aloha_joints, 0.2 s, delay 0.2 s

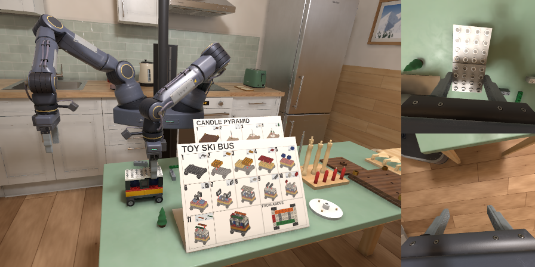R joints 39 44 34 93 -54 57 -85, 490 -338 927, 0 0 -100, 97 26 0, 78. L joints 0 69 27 75 -56 58 -25, 547 35 871, 0 0 -100, -97 -25 0, 63. Torso joints 595. Base. Camera 1308 158 1298, -94 5 -34, 3 100 6
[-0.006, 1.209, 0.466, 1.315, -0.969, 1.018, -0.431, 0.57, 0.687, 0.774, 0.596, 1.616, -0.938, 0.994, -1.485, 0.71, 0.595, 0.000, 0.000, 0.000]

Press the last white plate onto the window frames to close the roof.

[-0.004, 1.222, 0.459, 1.314, -0.975, 1.005, -0.429, 0.48, 0.686, 0.775, 0.596, 1.614, -0.937, 0.995, -1.486, 0.71, 0.595, 0.000, 0.000, -0.001]
